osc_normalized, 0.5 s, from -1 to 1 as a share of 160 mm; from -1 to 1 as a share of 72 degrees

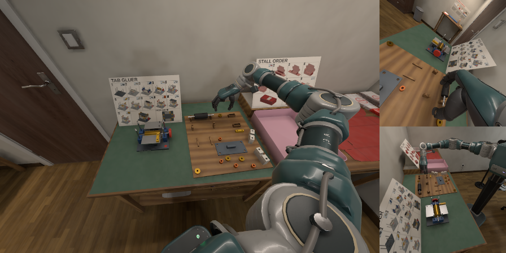R 511 -485 169, 0 0 -100, 50 87 0, 60, tips 15 9 125, 24 84 126, 6 84 125, -9 40 66, -22 39 60. Base. Head -30 47. Camera 121 -46 620, 59 -34 -73, -50 -86 0

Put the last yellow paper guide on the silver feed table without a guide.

[-0.372, -0.461, -0.361, -0.001, -0.002, -0.039, -0.25, 0.000, 0.000, 0.000, 0.000, 0.000, 0.000, 0.000, 0.000, 0.000, 0.000, 0.000, 0.000, 0.000, 0.000, 0.000, 0.000, 0.000, 0.000, 0.000, 0.000]
